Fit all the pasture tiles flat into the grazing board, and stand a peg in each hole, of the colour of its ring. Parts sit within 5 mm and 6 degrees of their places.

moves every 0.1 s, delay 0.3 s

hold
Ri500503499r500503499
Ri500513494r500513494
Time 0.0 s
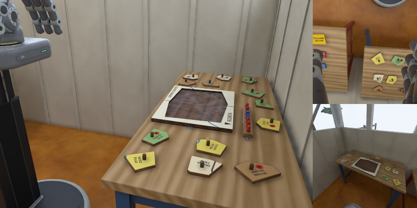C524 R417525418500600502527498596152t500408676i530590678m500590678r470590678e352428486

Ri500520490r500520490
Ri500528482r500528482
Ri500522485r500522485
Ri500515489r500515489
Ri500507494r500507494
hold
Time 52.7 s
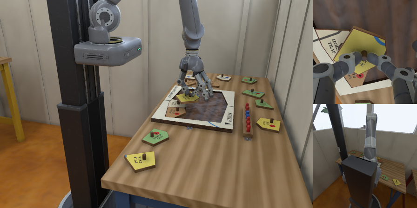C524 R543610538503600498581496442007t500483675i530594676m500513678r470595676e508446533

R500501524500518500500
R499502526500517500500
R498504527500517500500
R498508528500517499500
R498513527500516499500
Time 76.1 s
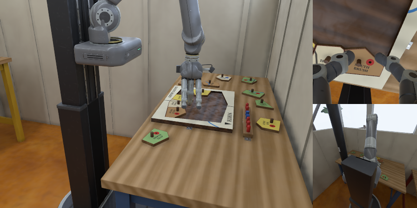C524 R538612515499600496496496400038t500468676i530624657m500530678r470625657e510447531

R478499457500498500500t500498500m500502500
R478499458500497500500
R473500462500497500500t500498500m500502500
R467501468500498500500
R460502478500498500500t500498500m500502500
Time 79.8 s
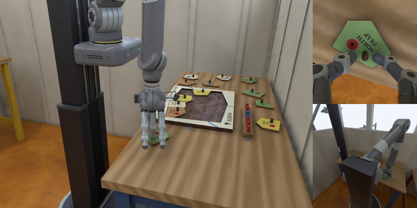C524 R497625465501600498507498400027t500473675i530619662m500524677r470623658e493455470

Rt500503500m500497500
Rt500504501m500497501
Rt500505500m500496500
Rt500505500m500495500
Rt500505500m500495500
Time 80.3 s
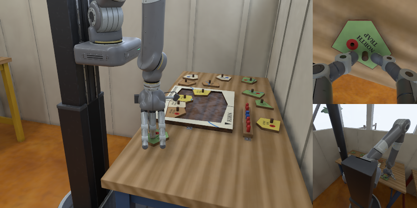C524 R498625465501600498507498400022t500476676i530624658m500521678r470624657e493455470

Rt500505500m500495500
Rt500505500m500495500
Rt500502499m500496498
Rt500506497i500495504m500489495r500498502
Rt500510495i500493506m500483492r500494505
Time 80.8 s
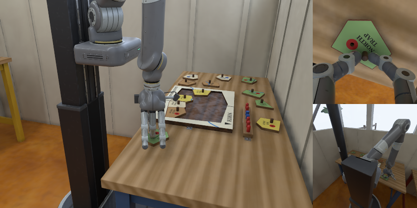C524 R498625465501600498507498400010t500482676i530624657m500516679r470624658e493455470

Rt500511495i500493506m500483492r500490508
R500500500i500492506m500483493r500491507
Ri500492506r500492506
Ri500492506r500492505
Ri500492505r500492505
R500498500i500492505r500492505
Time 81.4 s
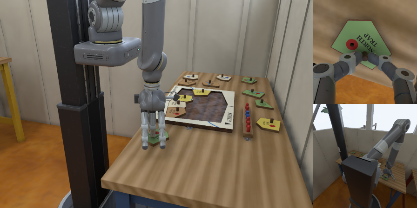C524 R498625465501600498507498400007t500484675i530617663m500514678r470615665e493456470

R500488501i500492505r500492505
R502478503500499500500i500492505
R507473510500494500500
R512473517500489500500
R515481521500486500500
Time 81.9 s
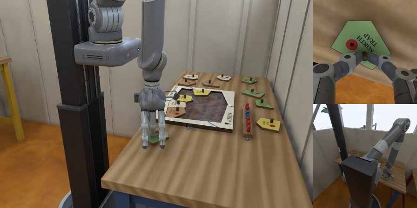C524 R498623465501600498507498400007t500484675i530605671m500514678r470604672e492453472

R516490522500484500500
R517496521500483501500
R518498521501482501500
R518499521501482500500
R516499520500483499500
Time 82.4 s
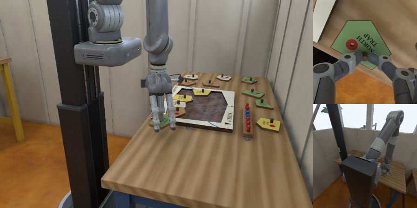C524 R504611474502600498528497404007t500484675i530599675m500514678r470600675e491443487

R516499520500483499500
R516500521500483500500
R516500520500483500500
R516500520501483500500
R516500519501482500500
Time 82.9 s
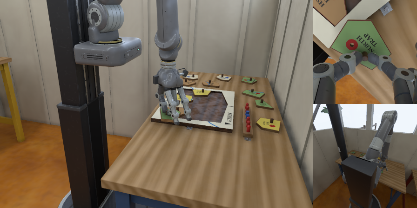C524 R514611486502600498559498419007t500484675i530599675m500514678r470600675e497443497

R515501518500482500500
R514501518500483499500
R514500518500483499500
R514499518500483500500
R515500518500483500500
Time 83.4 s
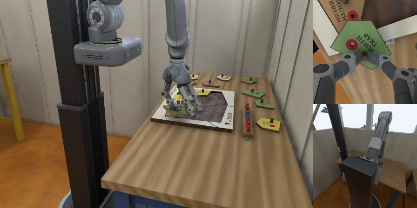C524 R523611498502600499583498444007t500484675i530599675m500514678r470600675e502444504

R516500519500483500500e505502505
R515499518500483500500e504502504
R514499517501483499500
R513500518501482499500
R513500517500483500500
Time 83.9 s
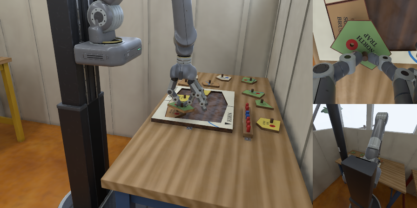C524 R532611509502600500597498474007t500484675i530599675m500514678r470600675e505444510

R514499517500483500500
R514499518500483500500
R513499517500483500500
R513500517500483500500
R513500517501482499500
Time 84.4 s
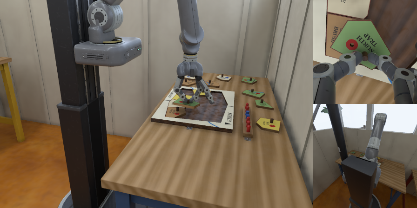C524 R539611519503600501600497508007t500484675i530599675m500514678r470600675e507446513

R513500517501482499500
R514500516500483500500
R514501516500483500500
R515500517500483500500
R514499518500483500500
